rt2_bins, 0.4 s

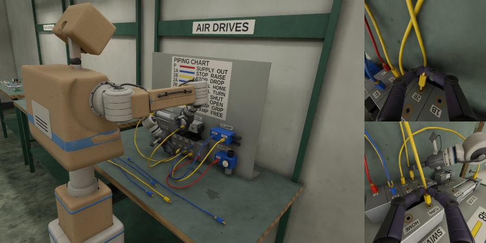R 542 -54 200, 17 57 -81, 3 81 58, 1, tips 0 -8 147, 0 10 148. L 545 -3 20, 34 -54 -77, 8 83 -55, 0, tips 0 4 146, 0 -7 147. Base. Camera -340 -881 631, 70 65 -31, 69 -72 6

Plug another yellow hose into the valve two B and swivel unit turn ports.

0 133 129 129 128 128 128 255 128 128 128 128 128 128 131 128 131 128 128 128 255 128 128 128 128 128 128 128 128 128
